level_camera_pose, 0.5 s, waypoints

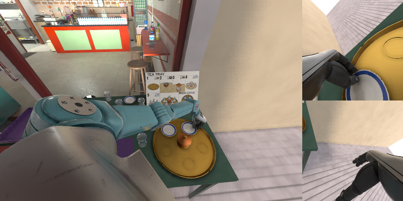R 446 462 -86, 0 100 0, 79 0 62, 96, tips 15 -12 123, 21 106 124, 4 106 125. L 304 646 444, -14 99 -1, -98 -14 -11, 5, tips 15 -38 124, 22 -59 127, 4 -57 127. Base. Head 52 42. Camera 673, 0 67 74, 100 0 0
R611616228500600500579500562096t500500500i500500500m500500500 L576662361486599499402486489005t500500500i500500500m500500500 B500500500 E500500

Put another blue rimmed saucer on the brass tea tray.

L576662361486599499402486489022t500511501i499495498m500493499
